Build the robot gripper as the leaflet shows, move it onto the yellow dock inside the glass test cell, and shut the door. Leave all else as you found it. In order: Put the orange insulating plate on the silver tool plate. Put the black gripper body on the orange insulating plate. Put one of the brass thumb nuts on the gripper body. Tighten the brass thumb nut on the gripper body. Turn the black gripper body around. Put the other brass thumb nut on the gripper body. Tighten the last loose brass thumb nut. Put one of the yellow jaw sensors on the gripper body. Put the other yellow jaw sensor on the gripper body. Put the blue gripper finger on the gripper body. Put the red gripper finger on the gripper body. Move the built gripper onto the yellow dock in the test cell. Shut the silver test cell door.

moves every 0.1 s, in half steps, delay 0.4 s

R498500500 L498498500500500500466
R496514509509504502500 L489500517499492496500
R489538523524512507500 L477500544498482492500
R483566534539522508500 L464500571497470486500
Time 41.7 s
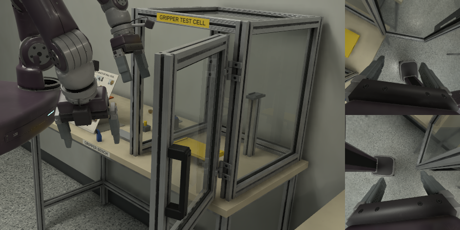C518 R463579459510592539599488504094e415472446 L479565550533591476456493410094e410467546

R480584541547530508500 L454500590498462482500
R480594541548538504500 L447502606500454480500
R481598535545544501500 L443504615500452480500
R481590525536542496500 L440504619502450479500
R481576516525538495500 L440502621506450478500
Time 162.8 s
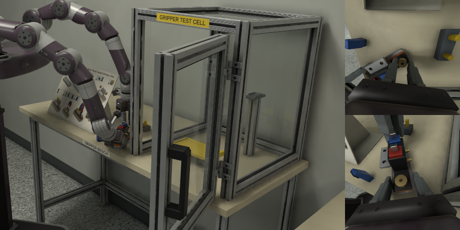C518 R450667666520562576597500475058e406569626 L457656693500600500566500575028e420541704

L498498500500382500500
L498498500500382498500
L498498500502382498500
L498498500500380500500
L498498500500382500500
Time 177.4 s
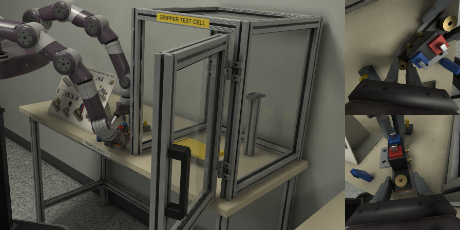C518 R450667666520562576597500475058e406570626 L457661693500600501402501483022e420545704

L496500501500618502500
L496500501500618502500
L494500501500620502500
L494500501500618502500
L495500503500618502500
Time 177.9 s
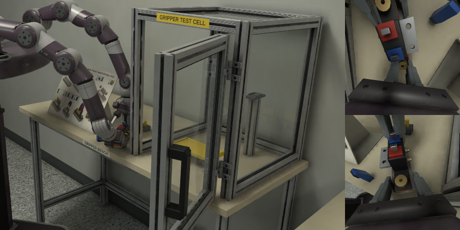C518 R450667666520562576597500475058e406569626 L457661693501600500437501578022e420545704

L497500503500618502500
L497500503500618502500
L497500503500618502500
L497500503500620502500
L497500505500618502500
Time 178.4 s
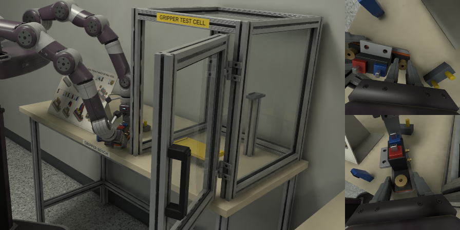C518 R450667666519562576597500476058e406570626 L457661693501600499538500592022e420545704

L497500505500620502500
L497500505500618502500
L497500505500618502500
L499500504500620502500
L499500504500620500500
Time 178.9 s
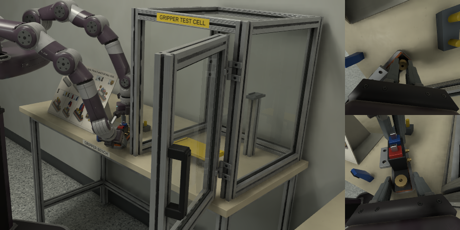C518 R450667666519562576597500476058e406570626 L457661693500600499599500510022e420545704

L499500504500618500500
L499498504500594500500
L499498504500548500500
hold
L500498502
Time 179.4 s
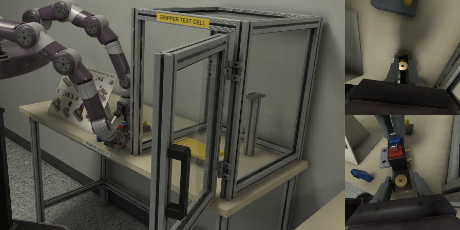C518 R450667666520562576597500475058e406570626 L456661693500600500557500418022e420545704

hold
L500498502502500500510
L500498502502500500506
hold
L498498500500498500500
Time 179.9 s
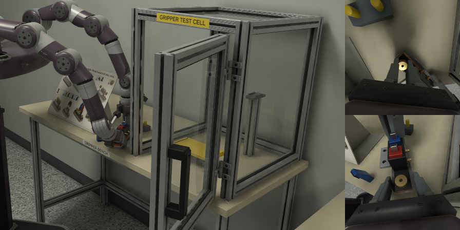C518 R450667666519562576597500475058e406570626 L456661693500600500538500408022e420545704

L498492500
L498480500
L498476500500474500500
L498480500500428500500
L498490500500394500500
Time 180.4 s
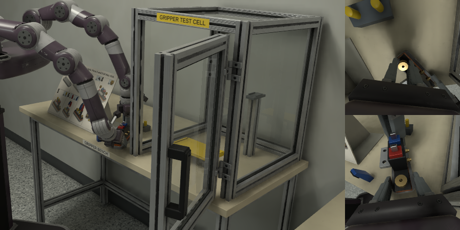C518 R450667666520562576597500475058e406569626 L457660693500600500538500408028e420545704

L498496502500384500500
L498498502500382500500
L498498500500380500500
L498498500502380500500
L498498500502380500500
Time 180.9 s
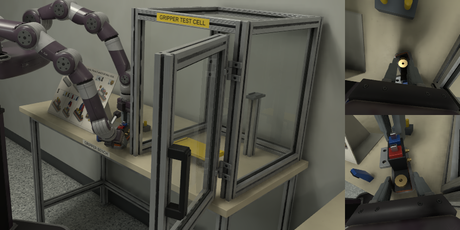C518 R450667666520562576597500475058e406569626 L457657693500600500586500449028e419541704

L498498500500380500500
L498498500500384498500
L498498500500382498500
L498498500500380500500
L498498500500380500500
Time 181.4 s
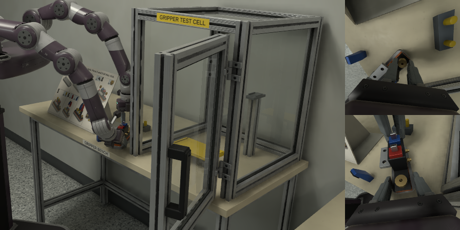C518 R450667666520562576597500475058e406569626 L457657693499600500585501552028e420541704

L498498500500382500500
L498498500500382500500
L498498500500382500500
L498498500502380500500
L498498500502382498500
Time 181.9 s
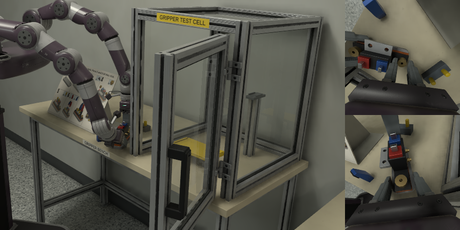C518 R450667666520562576597500475058e406569626 L457657693500600499495501600028e419541704

L498498500500380498500
L496498501500382498500
L498500502500382500500
L498502502500380500500
L498508500500408500500
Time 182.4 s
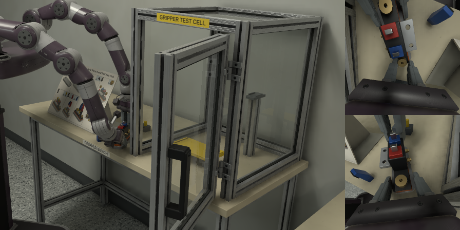C518 R450667666520562576597500475058e406569626 L457657693500600500410500544028e419541704

L496516501502454500500
L498518500
L498512500500498498500
L498502500500500498472
hold
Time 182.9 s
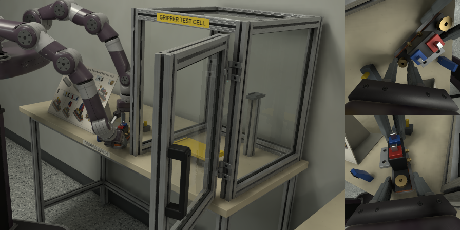C518 R450667666520562576597500475058e406569626 L457659693500600500408500462028e419543704

L498498500
hold
L498498500498526500500
L498498500498572500500
L498498500500606500500
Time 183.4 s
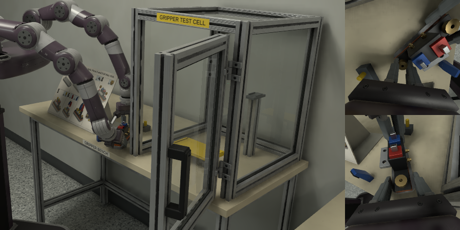C518 R450667666519562576597500475058e406570626 L456661693500600501408500461022e419545704

L498498500500618500500
L498498500500618500500
L496498501498618502500
L496498501498618502500
L496498501500618502500
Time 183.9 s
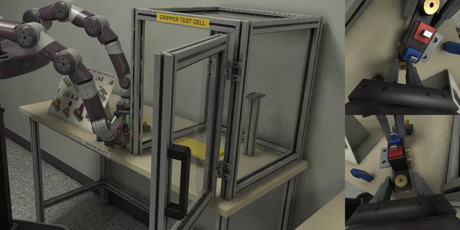C518 R450667666519562576597500476058e406569626 L457661693501600500403501525022e419545704

L496498501500620502500
L496498501500620502500
L496498501500618502500
L497498503500618502500
L497498503500618502500
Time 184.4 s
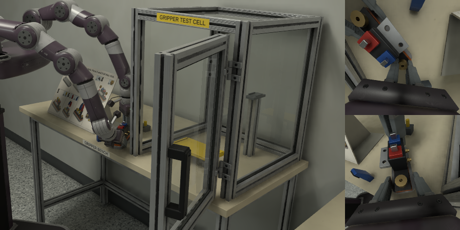C518 R450667666519562576597500476058e406569626 L457661693501600500476501597022e420545704

L497498503500618502500
L497498503500618502500
L497498503500618502500
L497498505500620502500
L497498505500620502500
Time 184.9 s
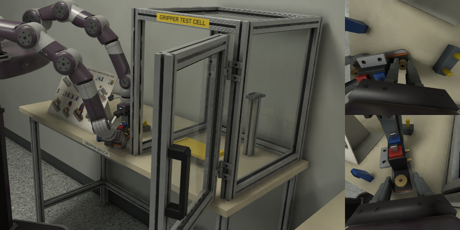C518 R450667666519562576597500476058e406570626 L457661693500600500573500568022e420545704

L499498504500618502500
L499498504500620502500
L499498504500618502500
L499498504500620500500
L501498504500594500500
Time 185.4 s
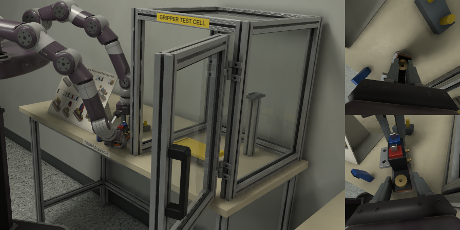C518 R450667667519562576597500476058e406570626 L456661693500600500595500469022e420545704

L500498502500548502500
L500498502
L500498502500502500500
hold
hold
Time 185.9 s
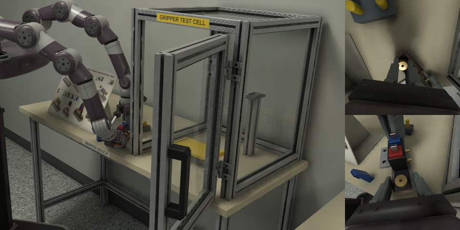C518 R450667667519562576597500475058e406570626 L456661693500600500539500408022e420545704

hold
L500498502502498500510
L500498502502498500506
hold
hold
L496492501
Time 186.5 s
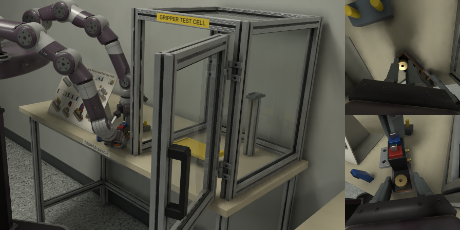C518 R450667667520562576597500475058e406570625 L456661693500600500538500408024e420545704

L496480501
L498474500500474500500
L500480500500428500500
L498490500500392500500
L498496500500380498500
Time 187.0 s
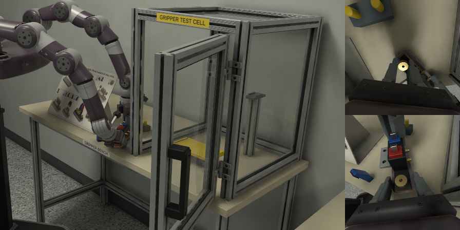C518 R450667666520562576597500475058e406569626 L456660693500600501539501408028e420544704

L498496500500378498500
L498498500500380500500
L498498500500380500500
L498498500500378500500
L498498500500380500500
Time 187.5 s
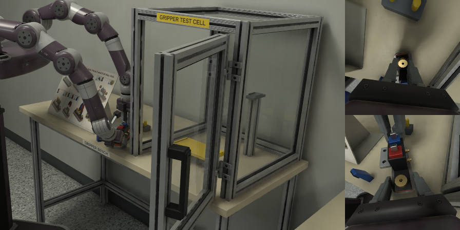C518 R450667666519562576597500475058e406569626 L456657693500600500592500461028e419541704

L498498500500378500500
L498498500500378500500
L498498500502380500500
L498498500502380500500
L498498500500378500500
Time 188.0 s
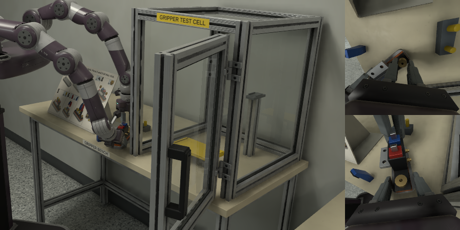C518 R450667666519562576597500475058e406569626 L457657693500600499577501564028e419541704

L498498502500380498500
L498498502500378498500
L498500500500380498500
L498502500500380500500
L498508500500406500500
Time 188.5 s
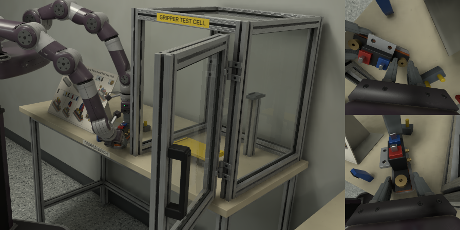C518 R450667666520562576597500475058e406569626 L457657693500600500479500598028e419541704

L498516500500450500500
L498518500
L498512500
L498504500500502498472
hold
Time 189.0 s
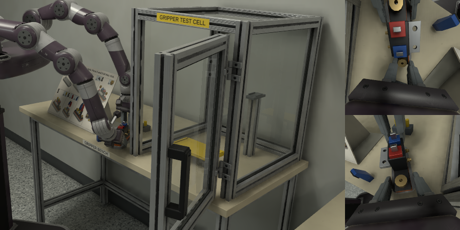C518 R450667666520562576597500475058e406569626 L457659693500600500408500539028e420543704

L496498501500500500500
hold
L496498501500524500500
L496498501500568500500
L496498501500600500500
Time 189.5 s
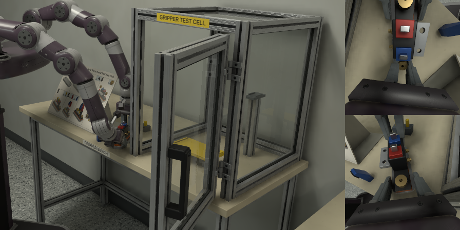C518 R450667666519562576597500476058e406569626 L457661693500600500407500538022e420545704

L498498500500612500500
L498498500500614500500
L498498500500612500500
L496498501500612502500
L497498503500612502500
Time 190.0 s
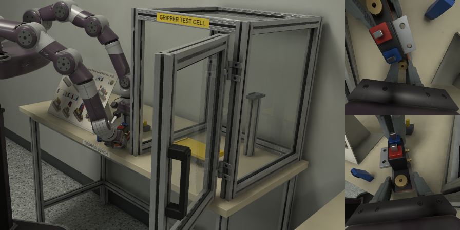C518 R450667666519562576597500476058e406570626 L457661693501600500446500584022e420545704

L497498503500614502500
L497498503500614502500
L497498503500614502500
L497498503500612502500
L497498503500612502500
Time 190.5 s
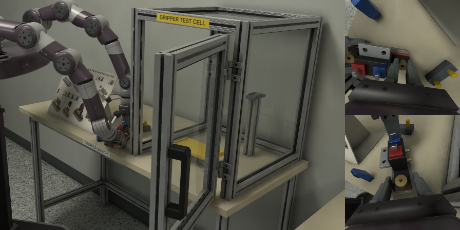C518 R450667666519562576597500476058e406570626 L457661693501600500544500590022e420545704

L497498505500612502500
L499498504500614502500
L499498504500612502500
L499498504500614502500
L499498504500614502500
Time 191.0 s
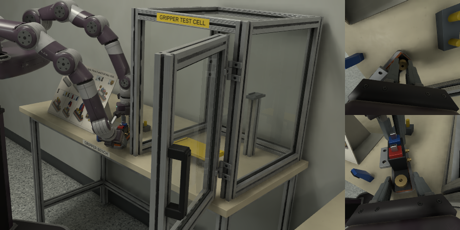C518 R450667666519562576597500476058e406570626 L456661693500600500600500510022e420545704

L498498502500588502500
L498498502500546500500
hold
hold
hold
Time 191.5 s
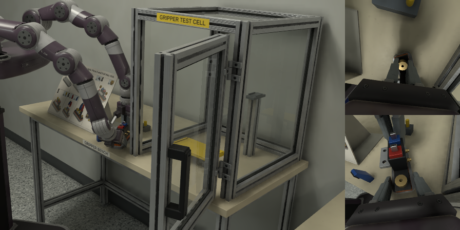C518 R450667667520562576597500475058e406570626 L456661693500600500565500424022e420545704

L498498502502512500500
L498498502502524500500
L498498502500536502500
L498498502500542502500
L498498502500546500500
L498498502502546500500
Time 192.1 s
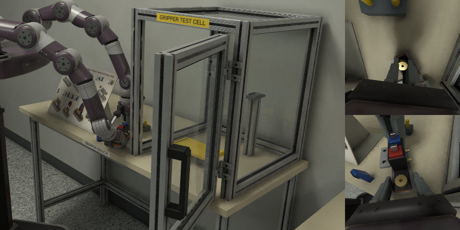C518 R450667667520562576597500475058e406570626 L456661693500600500557500418022e420545704

L498498502502542500500
L496498501500534500500
L496498501500520500500
hold
hold
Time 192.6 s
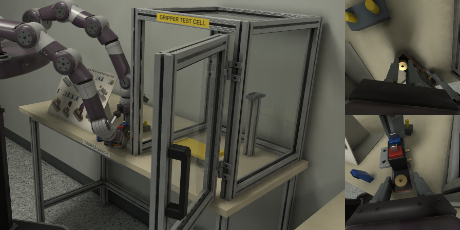C518 R450667667520562576597500475058e406570626 L457661693500600500525500403023e420545704

R498498498500498500518 L498498500500502502510
L498498500500502500503
L498498500
hold
hold
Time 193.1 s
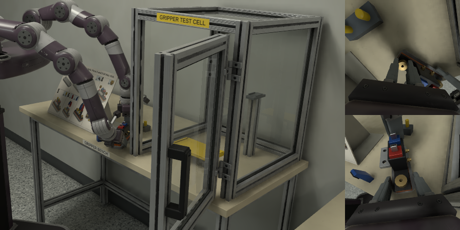C518 R450667667520562576597500475060e406570626 L457661693500600500514500401024e420545704

hold
R495494497 L498492500
R494486489 L498484500
R491478477 L498472502500498500500
R484474465 L501462506500492500500
R480470453 L502454510500484500500
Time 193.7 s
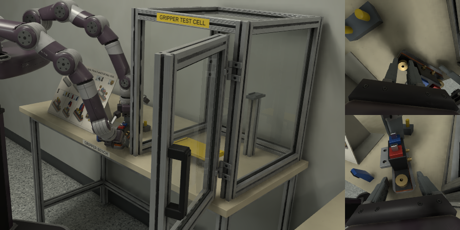C518 R450667666519562576597500476076e406569625 L456661693500600500513500401027e420545704

R476468446 L501450512500478500500
R476470446 L499454515500474502500
R477474452 L501458514502470502500
R483482467 L501470512502476500500
L499484506500488500500
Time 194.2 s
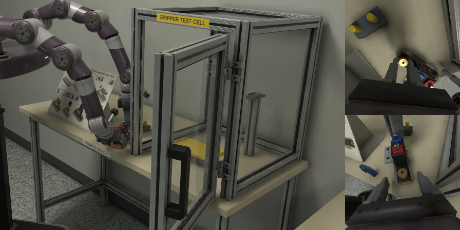C518 R447661658520562576597500475076e407561618 L457653695500600500520500402027e419536706

R496498499
hold
hold
L502498508505496493505
L503498516507490484500
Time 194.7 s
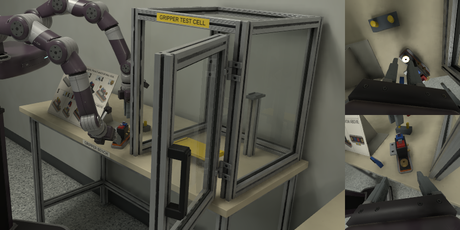C518 R443657649519562576597500476076e406557612 L457645697500600500538500408027e419531707

L505498522508488480500
L507498523510486479500
L507498521512486479500
L506498519512486479500
L506498519510488479500
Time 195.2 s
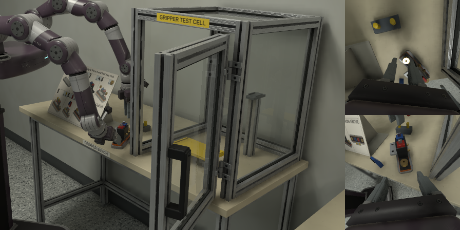C518 R443657649519562576597500476076e406557612 L458645699506600503542501409032e418529707

L505496522510488481500
L505496523514486481500
L506496527518484478500
L508496535520480471500
L509494543527474465500
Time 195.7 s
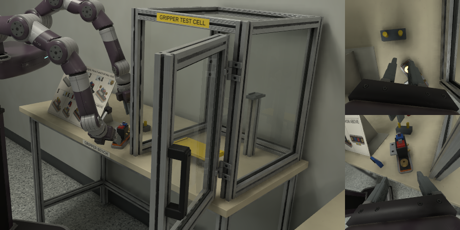C518 R443657649519562576597500476076e406557612 L460645704523596514553500415032e412530706

L511492549533470462500
L509490551537470461500
L507490550536472466500
L505492542531476471500
L502494526521486481500
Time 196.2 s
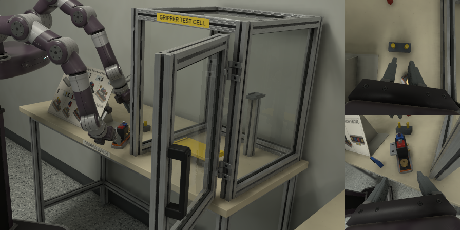C518 R443657649519562576597500476076e406557612 L462645713539584537568501426032e403540705

hold
hold
hold
L500516508500498500500
L503532514
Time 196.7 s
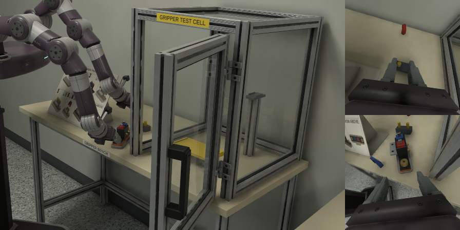C518 R443657649519562576597500476076e406557612 L464643723547562563581500441032e401550702

L506546517
L508552519
L506552519
L505544515
L504532509
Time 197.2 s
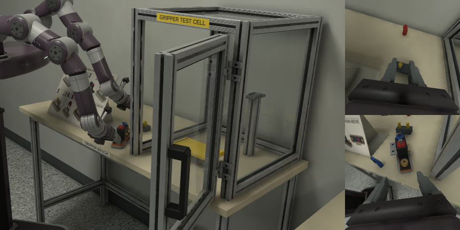C518 R443657649519562576597500476076e406557612 L465648725546561564581500442032e402556703

L503520505
L499510504
hold
hold
L498498500500500500468
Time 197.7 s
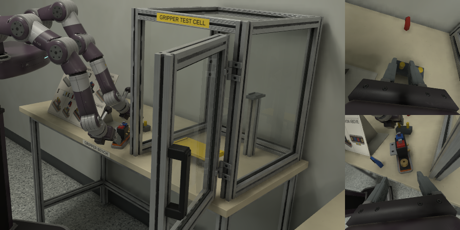C518 R443657649519562576597500476076e406557612 L467659728546561564581500442032e404567705

hold
hold
hold
hold
hold
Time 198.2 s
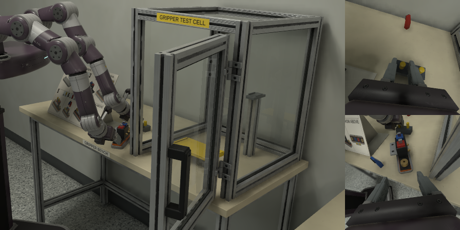C518 R443657649519562576597500476076e406557612 L467660728546562564581500441014e404567705

L498486502
L498474500
L497460495
L493452487500502500500
L488442472500504500500
L478440456502508500500
L469440433502514500500
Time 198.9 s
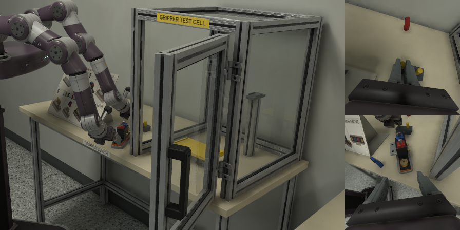C518 R443657649519562576597500476076e406557612 L467656728546562564581500441013e404562705

L462448418500522500500
L458456411500530500500
L454466412500538502500
L455476416500548502500
L457486423500554500500
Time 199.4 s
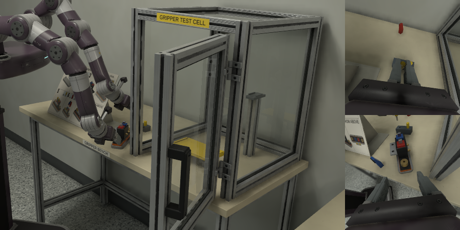C518 R443657649519562576597500476076e406557612 L461641714554561558574500432013e397547698

L461498433500558500500
L465506444498560500500
L470514455498560500500
L474520463498556502500
L478524474498548502500
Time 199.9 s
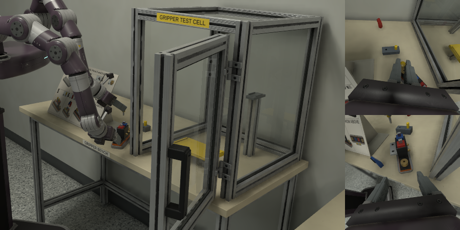C518 R443657649519562576597500476076e406557612 L450636693573561531539501408013e384539695

L482526483498536500500
L488524490498524500500
L491520496500512500500
L494512499500506500500
hold
